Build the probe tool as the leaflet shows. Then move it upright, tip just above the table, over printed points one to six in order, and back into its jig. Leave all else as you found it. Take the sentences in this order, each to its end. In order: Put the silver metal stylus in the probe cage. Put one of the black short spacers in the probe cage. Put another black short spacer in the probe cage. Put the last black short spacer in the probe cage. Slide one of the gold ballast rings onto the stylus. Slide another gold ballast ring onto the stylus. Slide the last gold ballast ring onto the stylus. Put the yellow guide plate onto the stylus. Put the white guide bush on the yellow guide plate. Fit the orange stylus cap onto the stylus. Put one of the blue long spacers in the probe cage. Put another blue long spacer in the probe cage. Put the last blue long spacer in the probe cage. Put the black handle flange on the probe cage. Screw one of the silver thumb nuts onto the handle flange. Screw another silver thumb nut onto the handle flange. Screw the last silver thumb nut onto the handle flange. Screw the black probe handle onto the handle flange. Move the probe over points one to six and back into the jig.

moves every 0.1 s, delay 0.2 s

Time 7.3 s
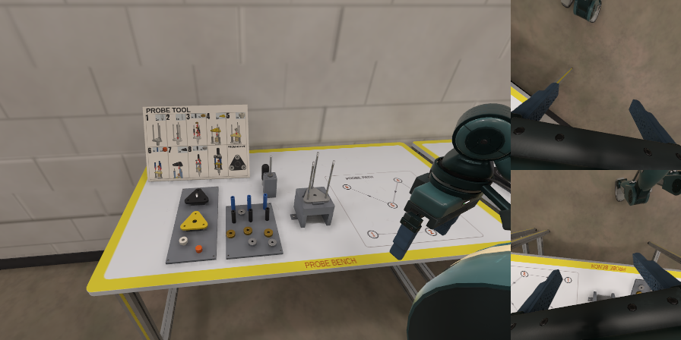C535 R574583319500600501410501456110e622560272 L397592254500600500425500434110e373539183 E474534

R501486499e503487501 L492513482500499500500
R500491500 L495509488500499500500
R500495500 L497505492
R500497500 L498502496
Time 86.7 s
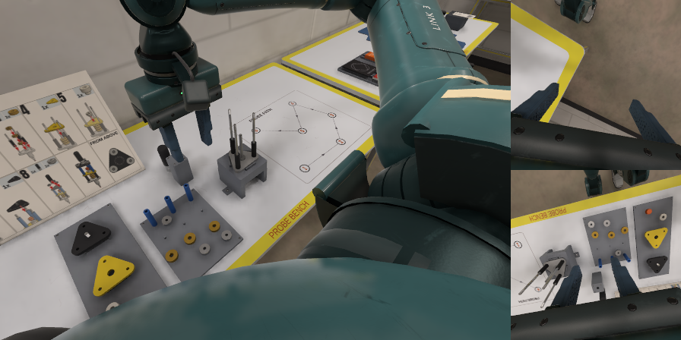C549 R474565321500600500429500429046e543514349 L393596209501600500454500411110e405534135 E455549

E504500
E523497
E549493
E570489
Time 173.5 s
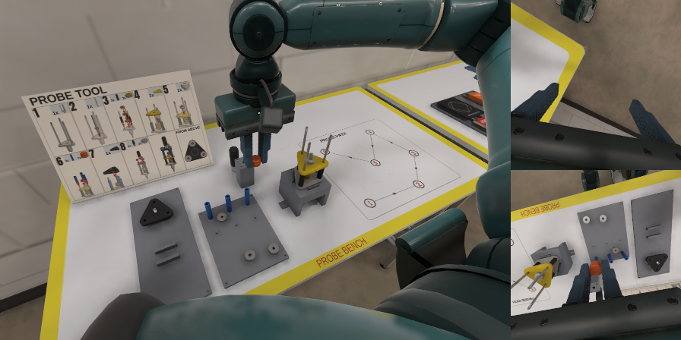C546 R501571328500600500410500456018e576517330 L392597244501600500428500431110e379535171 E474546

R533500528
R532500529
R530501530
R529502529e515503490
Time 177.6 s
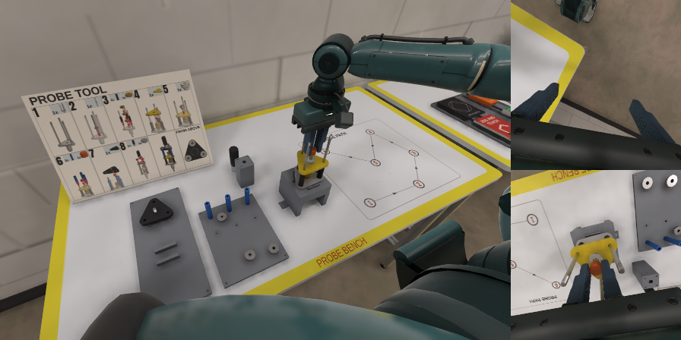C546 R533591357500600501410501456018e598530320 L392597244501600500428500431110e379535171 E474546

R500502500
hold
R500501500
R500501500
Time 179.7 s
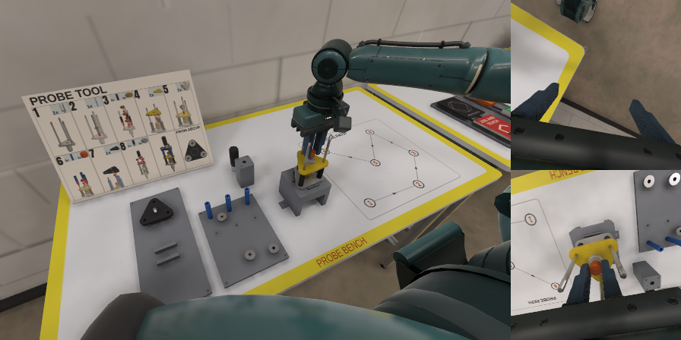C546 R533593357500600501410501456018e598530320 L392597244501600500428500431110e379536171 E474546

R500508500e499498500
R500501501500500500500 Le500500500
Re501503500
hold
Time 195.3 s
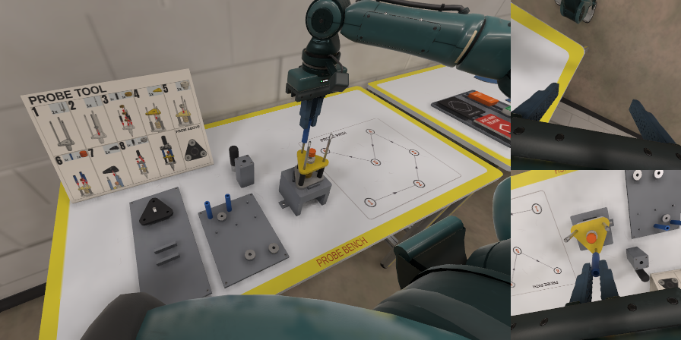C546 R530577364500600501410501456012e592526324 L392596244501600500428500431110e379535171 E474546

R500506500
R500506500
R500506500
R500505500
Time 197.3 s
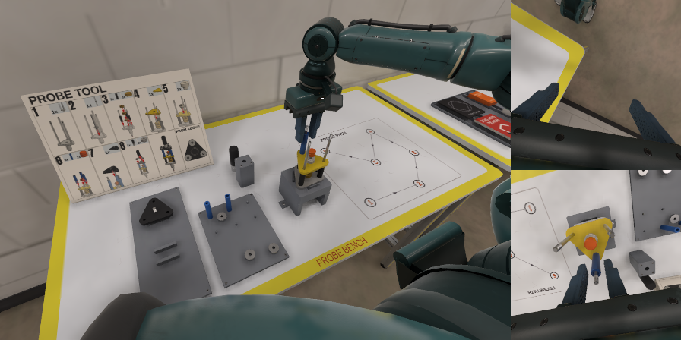C546 R530587364500600501410501456026e592529324 L392596244501600500428500431110e379535171 E474546

R500497500
R500492500
R500484500
R500478500e499490499
R498471499
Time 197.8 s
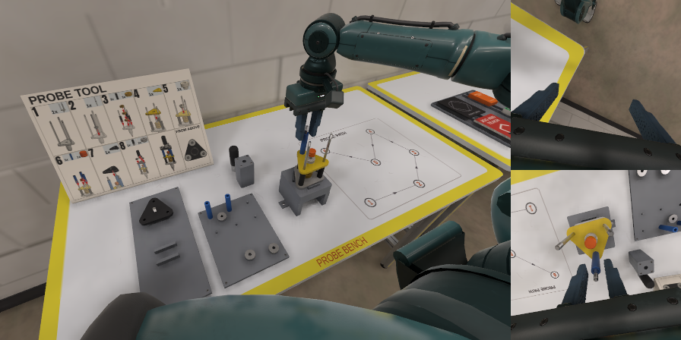C546 R529585364500600501410501456026e592529324 L392596244501600500428500431110e379535171 E474546

R494467498
R482473494
R470484489
R463493485
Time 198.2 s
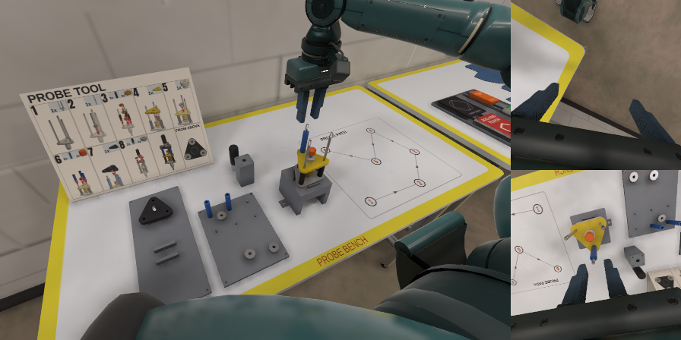C546 R528571364500600501410500457026e591523324 L392595244501600500428500431110e379535171 E474546

R460498484500500500506
R459501483e473492512
R459501483
R460501483
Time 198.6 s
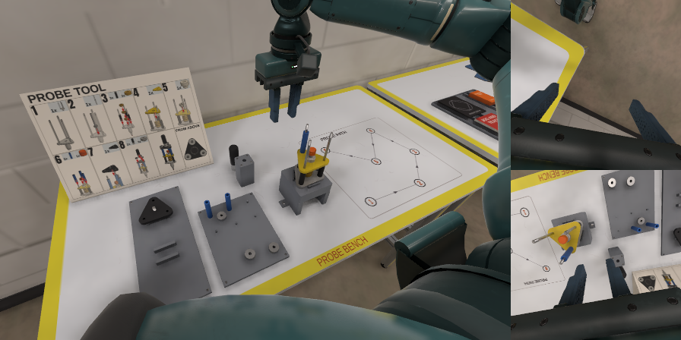C546 R512568357500600501410501457032e582521329 L392595244501600500428500431110e379536171 E474546

R460503483
R462508484
R464514485
R469523488e474505506
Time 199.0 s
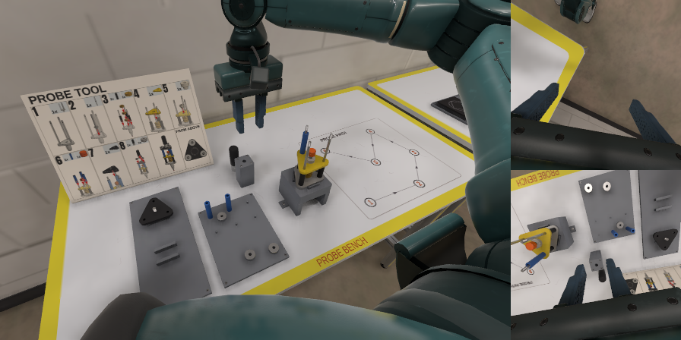C546 R494570349500600501410501456032e569519333 L392596244501600500428500431110e379535171 E474546

R476532491
R485538495
R493541498
R499542500e497517502
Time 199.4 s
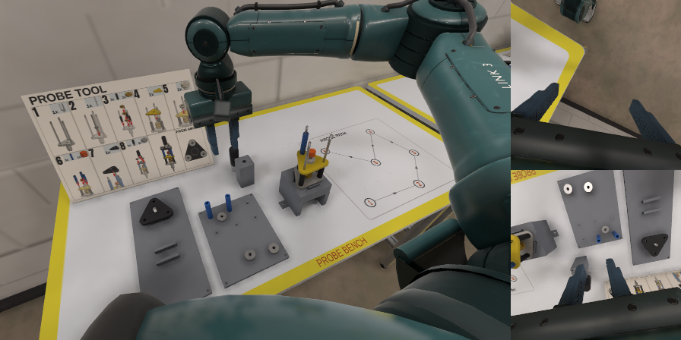C546 R482581344501600501410501456032e557522336 L392597244501600500428500431110e379535171 E474546

R501543499
R500542499
R500538499
R500532499
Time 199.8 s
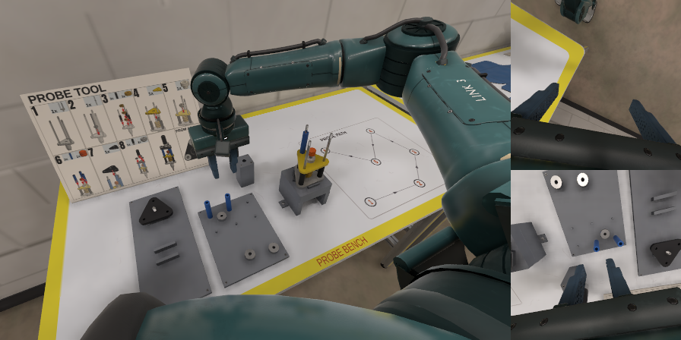C546 R482599344500600501410501456032e555529337 L392596244501600500428500431110e379535171 E474546

R500524499
R500516500
R499510500
R499505500
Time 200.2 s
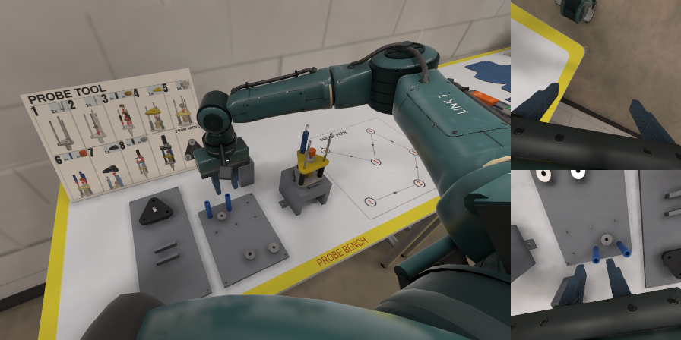C546 R482612344500600501410501456032e554536337 L392596244501600500428500431110e379535171 E474546

hold
hold
hold
R501502500
R501504500e499498500
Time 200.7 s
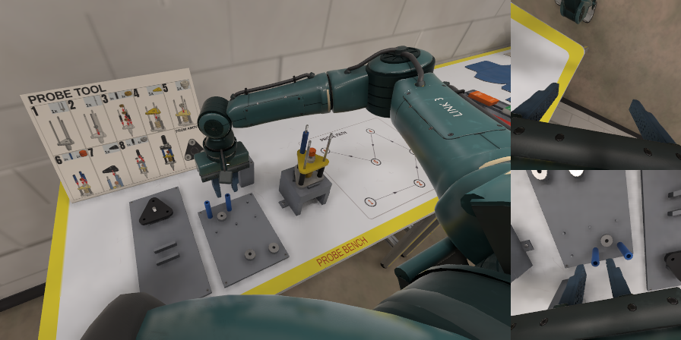C546 R481614344500600501410501457032e553538337 L392596244501600500428500431110e379535171 E474546

R500508500
R500511500
R501513500
R500511501
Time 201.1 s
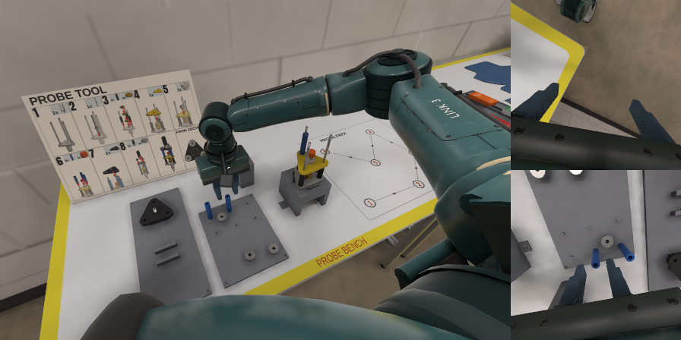C546 R481617344500600501410501456032e553539337 L392597244501600500428500431110e379535171 E474546

R500509500
R500507500
hold
hold
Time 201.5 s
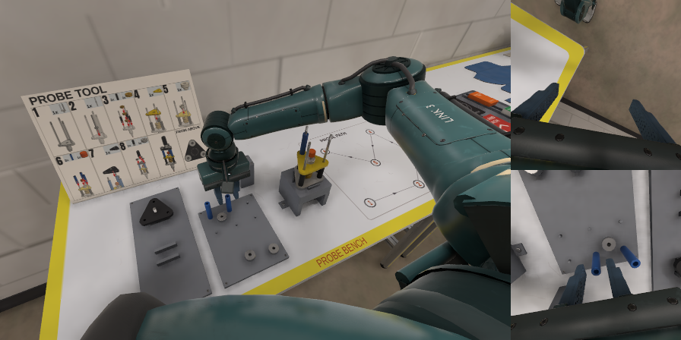C546 R482621344500600501410501456032e552541337 L392597244501600500428500431110e379535171 E474546

R500500500500500500468
hold
hold
hold
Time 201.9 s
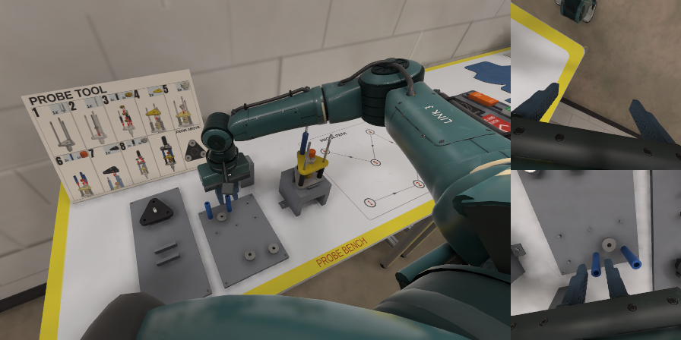C546 R482622344500600501410501456022e552542337 L392597244501600500428500431110e379535171 E474546

hold
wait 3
R500496500
R500492500
R500485500
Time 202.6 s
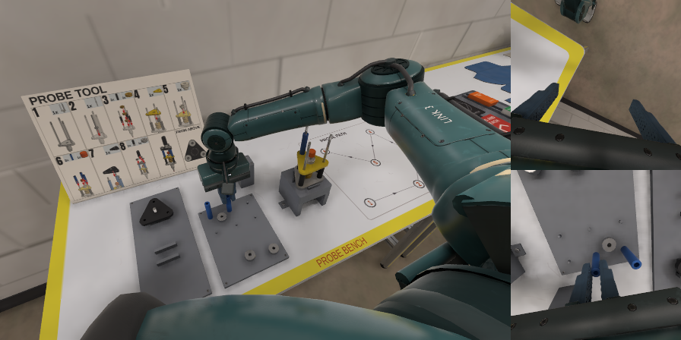C546 R482622344500600501410501456013e552542337 L392597244501600500428500431110e379535171 E474546

R501479500
R501471500
R500465500e504481500
R499461500 Le500502500
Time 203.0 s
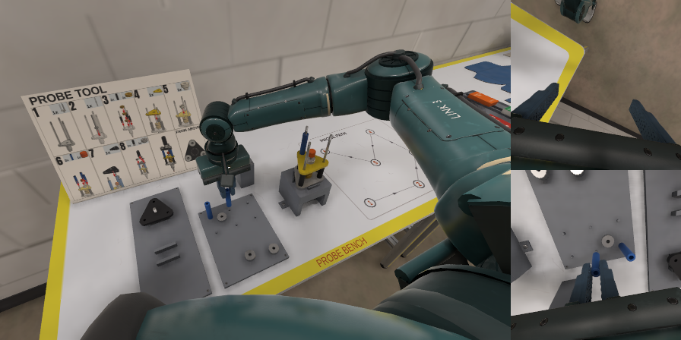C546 R482616344500600501410501456013e553539337 L392597244501600500428500431110e379535171 E474546

R499459500e503479499
R501458500
R500454501
R501457500
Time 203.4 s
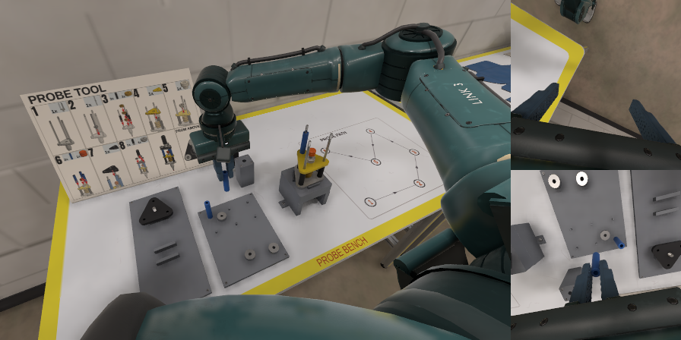C546 R482597344500600501410500456013e555531337 L392596244501600500428500431110e379535171 E474546

R500457501
R500457501e499479497
R501457501
R507460502
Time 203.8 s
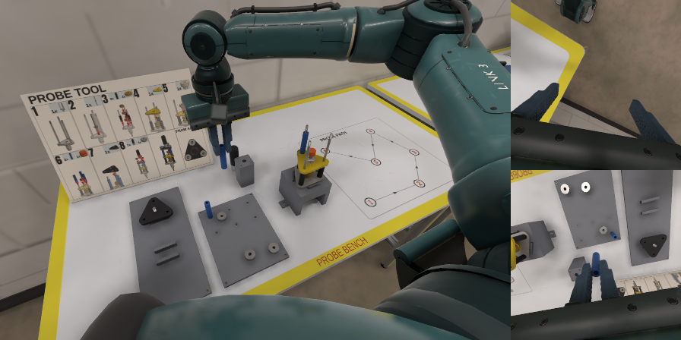C546 R482578344500600501410500456013e556522336 L392596244501600500428500431110e379536171 E474546

R516465504
R528474506
R536483507
R541492508e535500491
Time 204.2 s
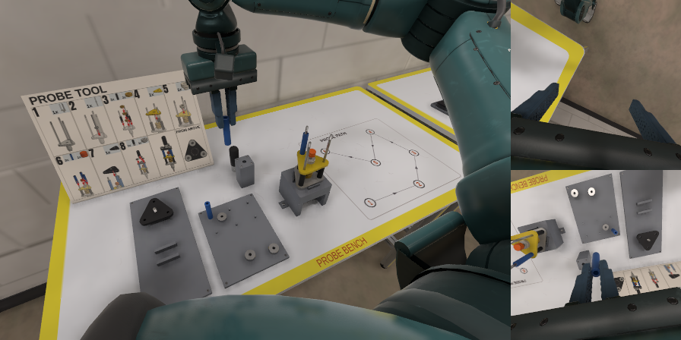C546 R487562345500600501410500456013e559515334 L392597244501600500428500431110e379536171 E474546

R542498509
R542501508
R541501507
R541500507
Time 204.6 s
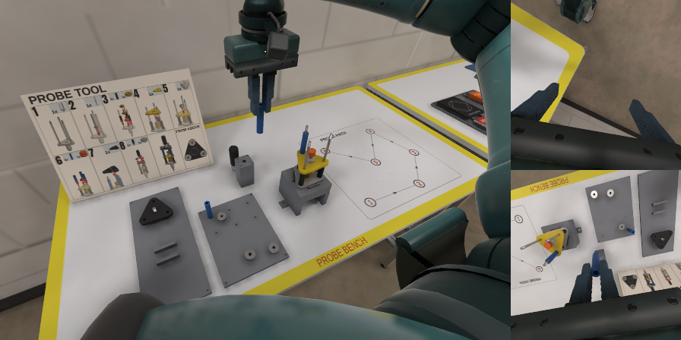C546 R504558349500600501410500456013e574515331 L392596244501600500428500431110e379536171 E474546

R542499507
R543498508e530505483
R542499509
R540499508
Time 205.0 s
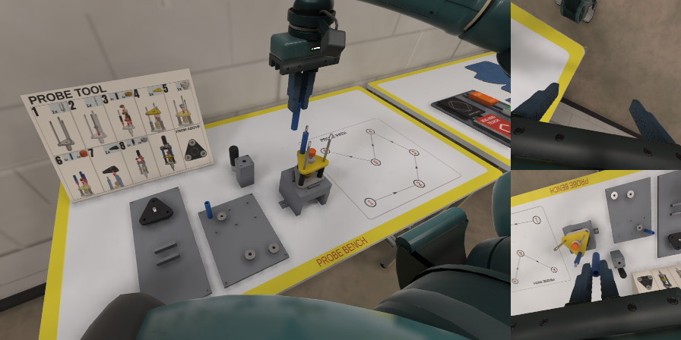C546 R522558352500600501410500456013e588519325 L392596244501600500428500431110e379536171 E474546

R537501508
R528506506
R519512504
R509513502
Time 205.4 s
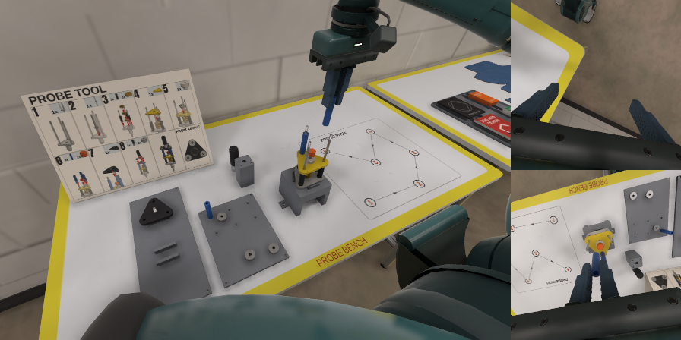C546 R539559356500600501410500456013e599522318 L392596244501600500428500431110e379536171 E474546

R503510501
R500505500
hold
R499500500
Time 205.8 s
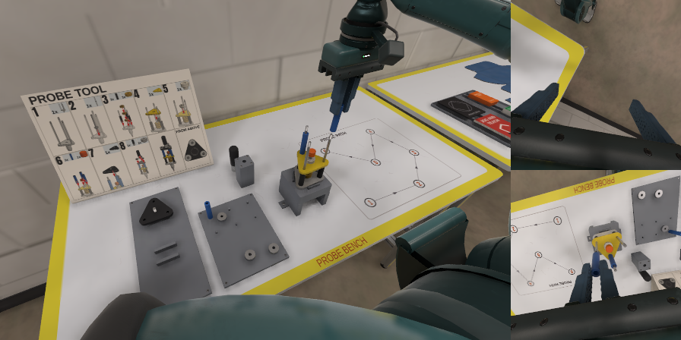C546 R542563357500600501410501456013e602525316 L392596244501600500428500431110e379536171 E474546

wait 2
R500500500
hold
R500502500
R500503499
R500504499
R500504500
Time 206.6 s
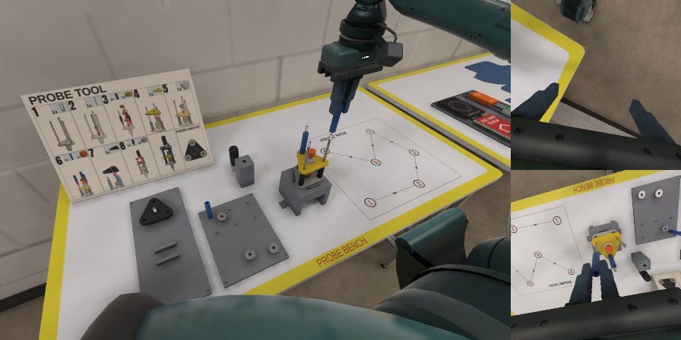C546 R542564357500600501410501456013e602525316 L392596244501600500428500431110e379536171 E474546

R500503500
R501503500
R500504500
R500504500
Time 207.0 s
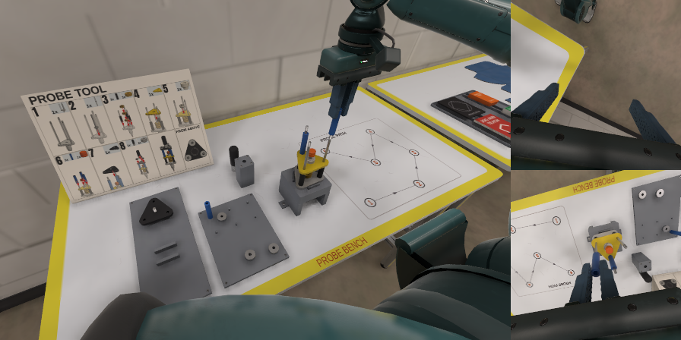C546 R542565357500600501410501456013e602526316 L392596244501600500428500431110e379536171 E474546

R500503500
R500503500
R500504500
hold
